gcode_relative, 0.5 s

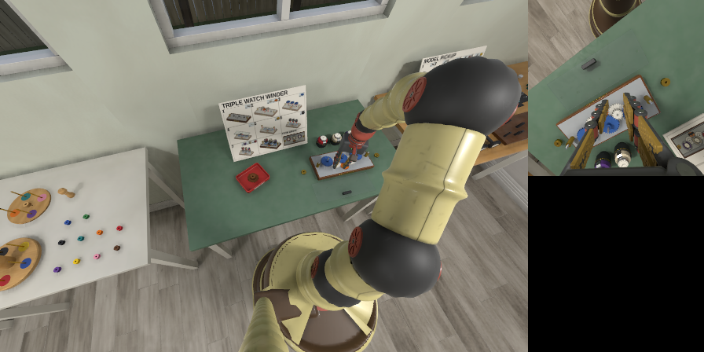R 482 -212 115, 1 0 -100, 35 94 0, 30. Base. Camera 41 183 887, 47 -4 -88, -9 -100 0

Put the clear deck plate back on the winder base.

G91 G1 X-27.5 Y-10.8 Z0.0 A0.4 B0.2 C20.3 S30.5
